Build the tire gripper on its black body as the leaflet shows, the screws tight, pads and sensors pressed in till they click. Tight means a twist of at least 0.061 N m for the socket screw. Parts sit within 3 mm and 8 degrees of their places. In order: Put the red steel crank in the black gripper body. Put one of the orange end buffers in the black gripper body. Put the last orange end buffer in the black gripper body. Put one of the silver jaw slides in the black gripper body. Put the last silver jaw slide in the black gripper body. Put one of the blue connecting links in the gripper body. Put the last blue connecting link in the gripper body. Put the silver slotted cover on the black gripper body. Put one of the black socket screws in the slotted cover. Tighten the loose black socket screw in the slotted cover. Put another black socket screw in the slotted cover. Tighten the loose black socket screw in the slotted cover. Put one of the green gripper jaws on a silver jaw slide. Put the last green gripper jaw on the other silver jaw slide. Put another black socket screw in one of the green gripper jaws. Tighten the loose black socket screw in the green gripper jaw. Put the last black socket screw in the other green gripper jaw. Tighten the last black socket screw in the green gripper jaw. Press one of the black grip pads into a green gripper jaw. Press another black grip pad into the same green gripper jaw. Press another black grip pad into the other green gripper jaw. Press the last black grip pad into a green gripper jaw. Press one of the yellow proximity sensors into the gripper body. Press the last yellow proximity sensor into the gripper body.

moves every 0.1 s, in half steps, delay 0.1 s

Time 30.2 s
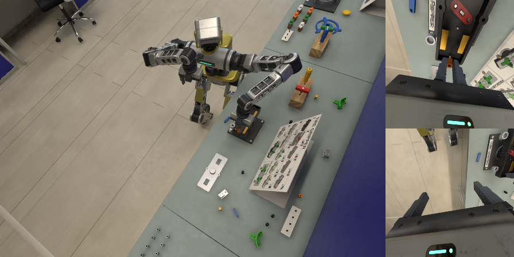C561 R468758450500600500590500457110e415736486 L523803402488598482583500444014e588738453

L501506499
L500508500
L499508501
L501508501
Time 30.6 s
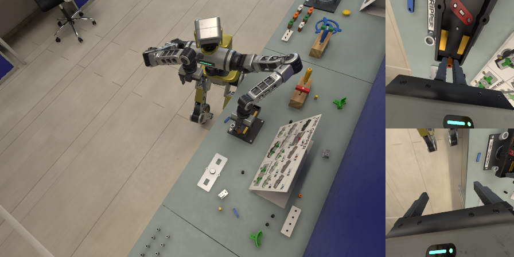C561 R468758450500600500590500457110e415736486 L523804402487597481583500444014e588739453

L501508501
L500504500
hold
hold
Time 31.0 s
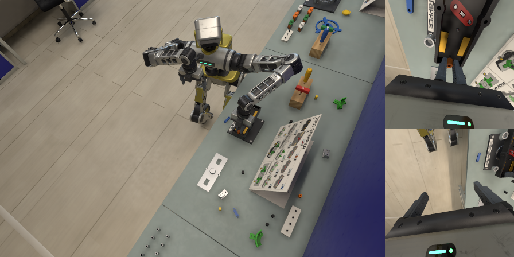C561 R468758450500600500590500457110e415736486 L523805402487597482583500444014e588739453

L500510500
L500518500
L500524500
L500522500
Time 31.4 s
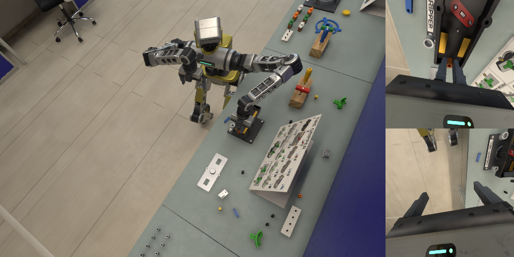C561 R468758450500600500590500457110e415736486 L523808402487597482583500444014e588739452

L500512500
hold
L500504500
hold
L500504500500500500514
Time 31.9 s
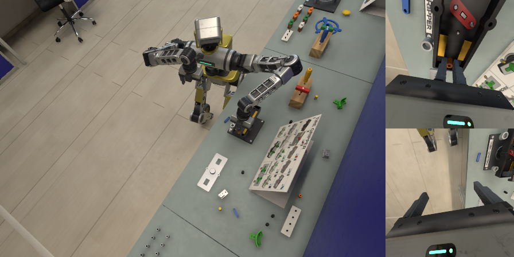C561 R468758450500600500590500457110e415736486 L523810402487597481583500444014e588740452

L500504500500500500507
hold
hold
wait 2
L501478499
